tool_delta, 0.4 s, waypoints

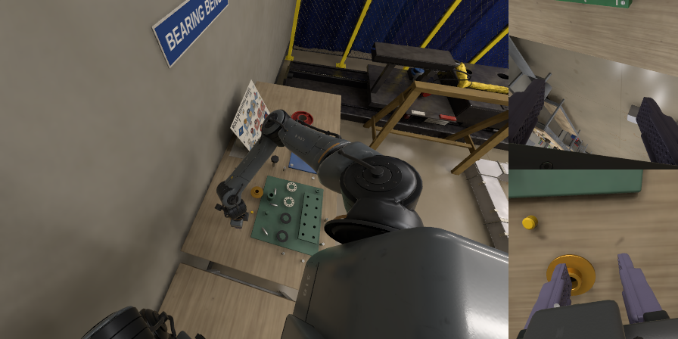R -71 846 194, 0 100 0, -13 0 -99, 50. L -114 525 -222, 33 76 -56, 52 35 78, 94. Base. Head -66 60. Camera 1764, 0 87 50, 100 0 0

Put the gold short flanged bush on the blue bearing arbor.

R478474506500500500500 L500500500 E500500
